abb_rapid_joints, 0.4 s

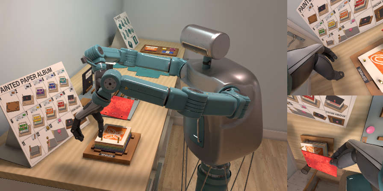R joints 111 26 -79 71 126 -84 116, 570 -11 155, -34 91 -22, 11 -19 -98, 0, tips 16 41 124, 21 52 126, 3 52 125. L joints 122 30 -94 51 97 -76 4, 703 260 121, -19 6 -98, -93 30 20, 50, tips 15 -14 124, 21 -79 125, 4 -79 125. Torso joints 156. Base. Camera 933 1384 717, -32 -88 -35, -95 31 9
T_ROB_R: MoveAbsJ [111.3,25.9,-79.4,71.1,125.8,-83.9,116.2], vmax, fine, tool0;
T_ROB_R: g_MoveTo 0.0;
T_ROB_R: Set_thumb [15.8,40.6,123.9];
T_ROB_R: Set_index [20.6,52.0,125.6];
T_ROB_R: Set_middle [3.4,51.6,124.7];
T_ROB_L: MoveAbsJ [121.9,30.2,-94.3,51.4,96.7,-76.2,3.9], vmax, fine, tool0;
T_ROB_L: g_MoveTo 50.1;
T_ROB_L: Set_thumb [15.1,-14.2,124.1];
T_ROB_L: Set_index [21.0,-79.4,125.2];
T_ROB_L: Set_middle [4.4,-79.3,125.1];
Set_torso [155.6];
Set_base [0.0,0.0,0.0];

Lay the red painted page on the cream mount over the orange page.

T_ROB_R: MoveAbsJ [108.8,11.0,-80.4,52.1,128.0,-84.1,112.8], vmax, fine, tool0;
T_ROB_R: Set_thumb [22.4,76.9,103.7];
T_ROB_R: Set_index [18.4,26.3,111.2];
T_ROB_R: Set_middle [4.2,44.8,121.2];
T_ROB_L: MoveAbsJ [122.0,30.2,-94.2,51.5,96.7,-76.2,4.0], vmax, fine, tool0;
T_ROB_L: Set_thumb [15.3,-14.0,124.0];
T_ROB_L: Set_index [21.0,-79.4,125.1];
T_ROB_L: Set_middle [4.4,-78.9,125.1];
